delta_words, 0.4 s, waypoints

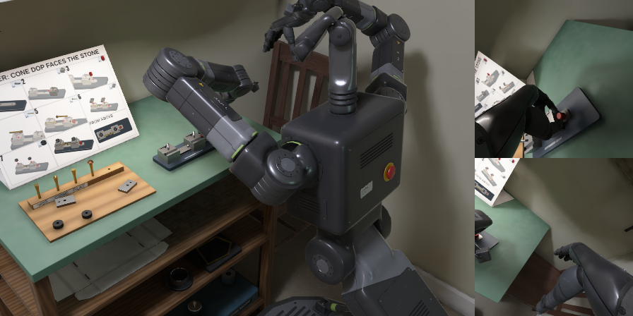R 145 557 1433, 0 100 0, -72 0 69, 96, tips 15 -12 123, 21 106 124, 4 106 125, -13 107 122, -28 104 102. L -88 758 1286, -18 97 -19, 71 0 -70, 8, tips 16 -31 124, 16 -63 125, 7 -45 63, -10 -43 56, -22 -42 51. Camera 810, 1 55 83, 100 -2 0

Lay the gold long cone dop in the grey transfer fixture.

R right 0 tipaway 0 L up 24 tipaway 0 open 9t499506500i500493500m500502509r500502508l501502507
